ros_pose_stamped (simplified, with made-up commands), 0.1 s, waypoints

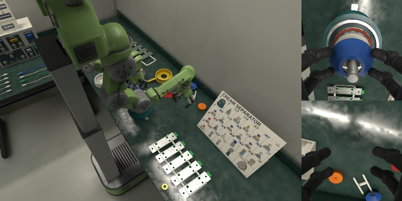R 458 -216 942, 0 0 -100, -26 96 0, 64, tips 19 -40 141, 18 40 141, -18 39 141, -18 -40 141. L 253 2 992, 0 0 -100, 100 4 0, 56, tips 19 36 137, 18 -36 137, -18 -36 137, -18 36 137. Base. Camera -136 -773 1919, 34 54 -77, 83 -55 -2
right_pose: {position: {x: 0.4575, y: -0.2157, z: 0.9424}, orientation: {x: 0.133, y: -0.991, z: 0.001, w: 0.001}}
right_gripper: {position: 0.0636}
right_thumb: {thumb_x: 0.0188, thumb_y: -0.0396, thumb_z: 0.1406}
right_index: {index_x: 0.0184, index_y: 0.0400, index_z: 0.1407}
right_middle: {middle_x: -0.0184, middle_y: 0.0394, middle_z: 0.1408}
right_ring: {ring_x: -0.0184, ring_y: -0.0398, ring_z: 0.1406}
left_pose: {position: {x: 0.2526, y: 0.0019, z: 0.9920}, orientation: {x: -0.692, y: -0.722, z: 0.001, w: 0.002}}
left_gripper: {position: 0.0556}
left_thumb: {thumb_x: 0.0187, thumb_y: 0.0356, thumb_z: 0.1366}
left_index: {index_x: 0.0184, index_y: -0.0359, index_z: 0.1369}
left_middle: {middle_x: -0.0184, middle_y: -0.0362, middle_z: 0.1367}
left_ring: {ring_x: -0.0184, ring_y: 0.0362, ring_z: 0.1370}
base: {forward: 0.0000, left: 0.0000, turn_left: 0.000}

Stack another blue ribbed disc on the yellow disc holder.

right_pose: {position: {x: 0.4572, y: -0.2159, z: 0.9431}, orientation: {x: 0.133, y: -0.991, z: 0.001, w: 0.000}}
right_gripper: {position: 0.0626}
right_thumb: {thumb_x: 0.0188, thumb_y: -0.0397, thumb_z: 0.1405}
right_index: {index_x: 0.0184, index_y: 0.0400, index_z: 0.1408}
right_middle: {middle_x: -0.0184, middle_y: 0.0393, middle_z: 0.1412}
right_ring: {ring_x: -0.0184, ring_y: -0.0397, ring_z: 0.1407}
left_pose: {position: {x: 0.2530, y: 0.0021, z: 0.9911}, orientation: {x: -0.693, y: -0.720, z: 0.001, w: 0.003}}
left_gripper: {position: 0.0416}
left_thumb: {thumb_x: 0.0185, thumb_y: 0.0297, thumb_z: 0.1346}
left_index: {index_x: 0.0184, index_y: -0.0271, index_z: 0.1348}
left_middle: {middle_x: -0.0184, middle_y: -0.0274, middle_z: 0.1347}
left_ring: {ring_x: -0.0184, ring_y: 0.0273, ring_z: 0.1350}
base: {forward: -0.0001, left: 0.0002, turn_left: 0.000}
